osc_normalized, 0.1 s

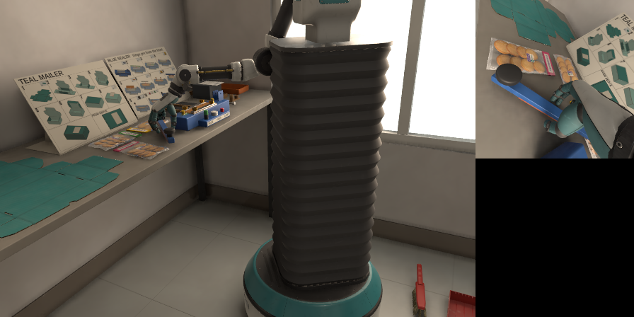R 542 -192 813, 0 0 -100, 98 22 0, 42, tips 15 19 124, 23 75 126, 6 75 125, -10 40 66, -22 39 59. Base. Camera 406 1292 1277, -9 -92 -38, -99 11 -5

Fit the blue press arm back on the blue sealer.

[0.000, 0.000, 0.000, 0.000, 0.000, 0.000, 0.38, 0.000, 0.000, 0.000, 0.000, -0.006, 0.000, 0.000, 0.000, 0.000, 0.000, 0.000, 0.000, 0.000, 0.000, 0.000, 0.000, 0.000, 0.000]
